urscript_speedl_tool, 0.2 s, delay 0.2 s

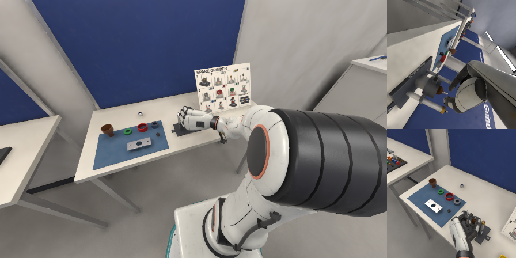R -37 465 575, -34 21 92, -94 0 -35, 9, tips 22 44 177, 22 87 178, 8 62 105, -14 57 93, -30 55 85. Camera 592, 0 72 70, 100 0 0

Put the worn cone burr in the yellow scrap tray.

speedl(in_tool([0.011, -0.001, -0.003, 0.00, 0.00, 0.00]), a=5)
rq_move(230)
set_thumb([0.000, 0.000, 0.000])
set_index([0.000, 0.000, 0.000])
set_middle([0.000, 0.000, 0.000])
set_ring([0.000, 0.000, 0.000])
set_little([0.000, 0.000, 0.000])
